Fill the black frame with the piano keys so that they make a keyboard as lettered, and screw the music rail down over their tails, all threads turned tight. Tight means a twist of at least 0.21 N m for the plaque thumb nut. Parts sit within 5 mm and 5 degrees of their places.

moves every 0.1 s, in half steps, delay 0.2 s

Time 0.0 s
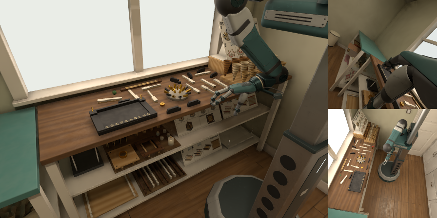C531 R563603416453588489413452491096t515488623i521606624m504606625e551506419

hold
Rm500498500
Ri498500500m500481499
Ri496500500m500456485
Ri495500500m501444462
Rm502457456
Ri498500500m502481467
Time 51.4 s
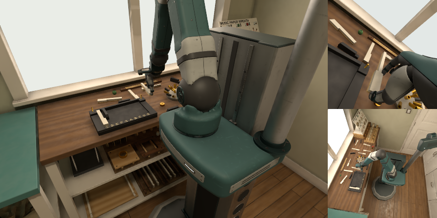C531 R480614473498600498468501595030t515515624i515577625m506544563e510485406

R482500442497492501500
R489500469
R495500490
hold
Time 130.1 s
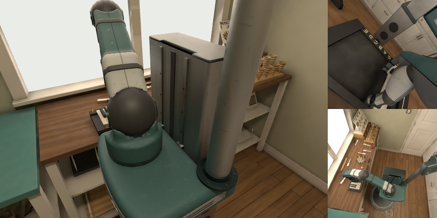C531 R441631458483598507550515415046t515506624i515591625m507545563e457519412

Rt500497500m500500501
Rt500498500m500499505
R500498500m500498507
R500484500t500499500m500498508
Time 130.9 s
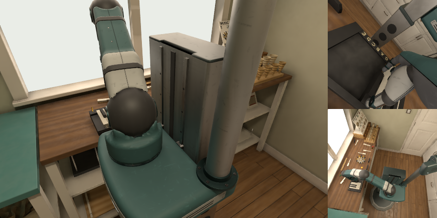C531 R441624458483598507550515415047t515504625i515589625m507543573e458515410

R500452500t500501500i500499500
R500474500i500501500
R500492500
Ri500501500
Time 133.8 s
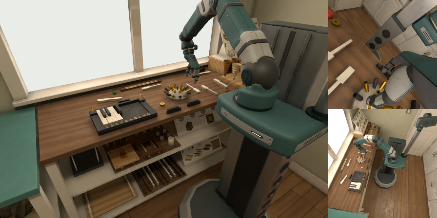C531 R544614520483598507550515415045t515506624i515588625m507543574e561510469

B467500500
B474500500
B481500500
B490500500
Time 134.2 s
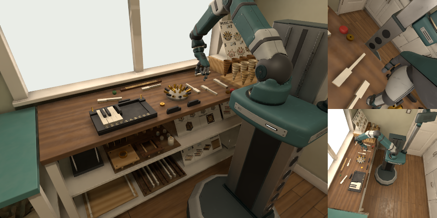C531 R557614528483598507550515415045t515506624i515588625m507543574e574510477

hold
hold
hold
hold
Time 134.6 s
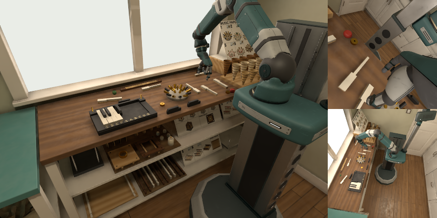C531 R559614529484598507550515415045t515506624i515588625m507543574e577510478

hold
hold
R500502500504482512500
R501506498508464524500
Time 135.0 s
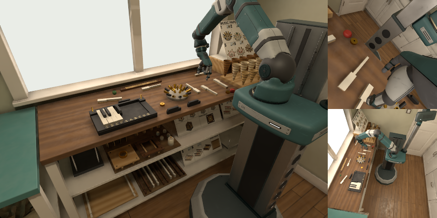C531 R559614529483598507550515415045t515506624i515588625m507543574e576510478

R502506497514452530500
R501506498516444531500
R500508500517442530500
R500508500519440526500
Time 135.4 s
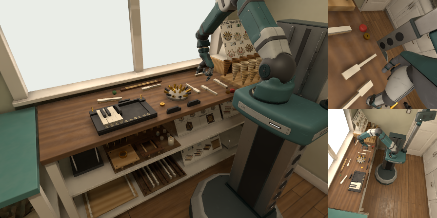C531 R558615529461592506571534438045t515506624i515588625m507543574e580503473

R497508501518440523500
R497506501521438520500
R496508502523438517500
R496506500522438514500
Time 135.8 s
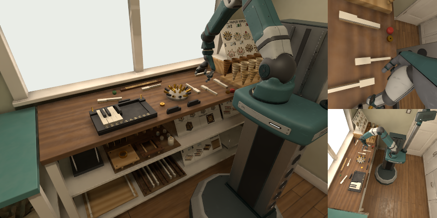C531 R557617529444583496582554481045t515506624i515588625m507543574e583498469

R496506500522438509500
R494506501524436508500
R494506501526436504500
R493504503527438503500
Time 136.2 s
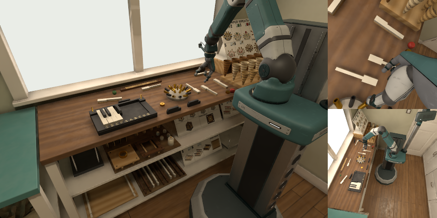C531 R556618529443580482574560529045t515506624i515588625m507543574e584496467

R493504500526438500500
R493506500527438495500
R491506499528438494500
R491504499527440491500
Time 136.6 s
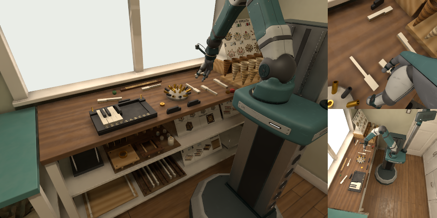C531 R555619529454585473550550571045t515506624i515588625m507543574e585494465

R492504497528440489500
R490504496529440488500
R489504495530440486500
R489504495530442483500
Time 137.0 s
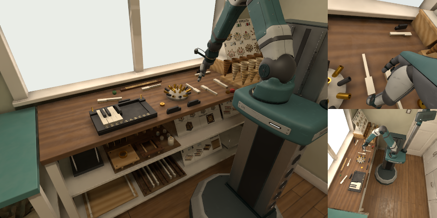C531 R554621529474593475514529595045t515506624i515588625m507543574e584493463

R490506494531444481500
R492512495531448481500
R493532496524462484500
R495550497515476491500
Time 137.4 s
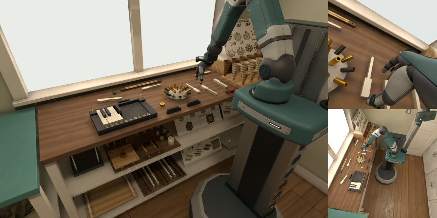C531 R553622528495600492475507597045t515506624i515588625m507543574e582493463

R497536498508488495500
hold
hold
hold
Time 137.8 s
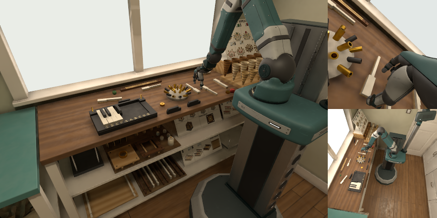C531 R553629528501600499464501593045t515506624i515588625m507543574e580497467

R500522500
R499540497
R501540498
R501530498t500504500i500495500
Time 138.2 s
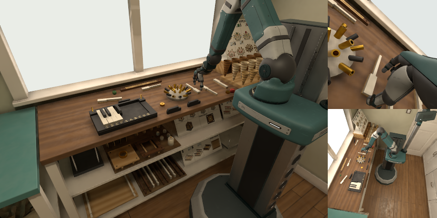C531 R553634528501600498464502593045t515506624i515588625m507543574e579500470

R498516499
R495506497t500501500i500499500
R497500498t500504500i500495500
Rt500508500i501491500m500500497
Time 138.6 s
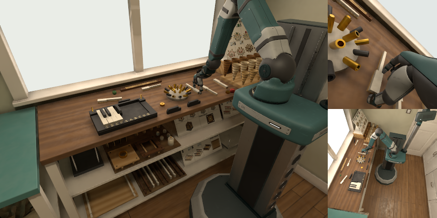C531 R552638527500600498464502593040t515509624i515584625m507543574e578503472

hold
Rt500503500i500495500m500500501
Ri500498500
Rt500505499i500494499m500500501
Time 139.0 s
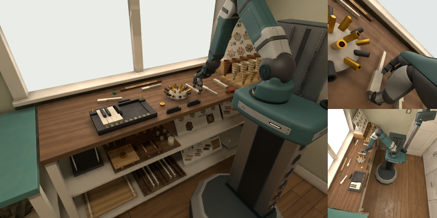C531 R552638527500600498464502593033t515513625i516578625m507543572e578503472

Rt501510499i501490499m500500497
Rt501511499i501489499
Rt501512499i501488499m500500497
Rm500500497
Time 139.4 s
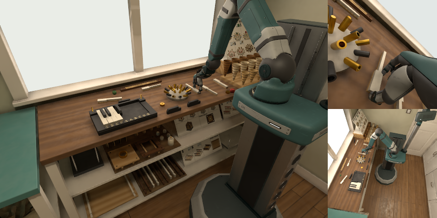C531 R552638527500600498464502593030t516515624i516576625m507543571e578503472

R500496500t500513498m500500497
R500482500i501488498m500500497
R501464498t500512499m500500497
R502442494
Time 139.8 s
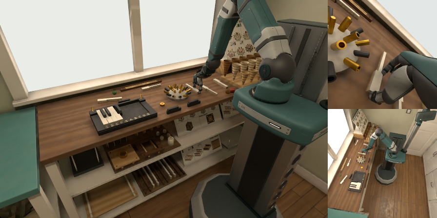C531 R552636527500600499464501593030t515515624i515576626m507543568e578502471

R499424487499500502500i501488498m500500497
R498422470
R498432451498500503500
R497450434498498503500t501514498i501487498m500501498
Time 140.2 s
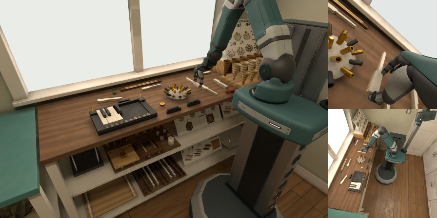C531 R552621524499600498464501593031t515514625i515576626m507544565e582491460

R495468426498498503500
R497484434498498503500
R496494450
R495500473
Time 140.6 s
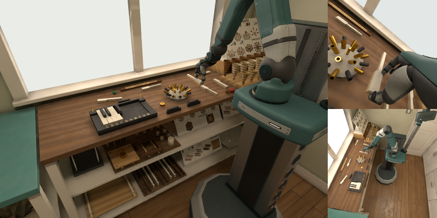C531 R552614509497600498463501593031t515514624i515576626m507544563e585483447

hold
R498500499
R498500499500500500500
hold
hold
